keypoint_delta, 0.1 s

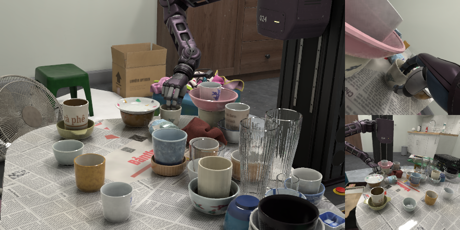R 22 519 1511, -15 93 -34, -37 -37 -85, 30, tips 12 18 104, 20 60 105, 5 61 105, -9 34 55, -18 33 50. Camera 569, 1 34 94, 100 -3 0

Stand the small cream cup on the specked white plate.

R500500500498497495502501505t500504500i500495500m500495500r500500500l500500500
